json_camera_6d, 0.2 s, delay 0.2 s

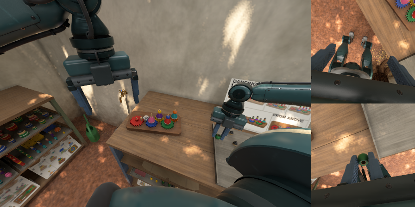R 279 142 462, -9 88 47, 88 29 -37, 22. L -112 0 277, 0 78 62, 92 -24 30, 110. Base. Camera 549, 0 -78 -62
{"right": {"position": [0.279, 0.142, 0.462], "rotation": [0.467, -0.381, 0.798, 0.880, 0.294, -0.374], "gripper": 0.022}, "left": {"position": [-0.112, 0.000, 0.277], "rotation": [-0.387, -0.573, 0.722, 0.922, -0.240, 0.304], "gripper": 0.110}, "base": [0.000, 0.000, 0.000]}

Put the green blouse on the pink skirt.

{"right": {"position": [0.207, 0.100, 0.497], "rotation": [0.286, -0.433, 0.855, 0.957, 0.181, -0.228], "gripper": 0.015}, "left": {"position": [-0.112, 0.000, 0.277], "rotation": [-0.387, -0.572, 0.723, 0.922, -0.240, 0.304], "gripper": 0.110}, "base": [0.000, 0.000, 0.000]}
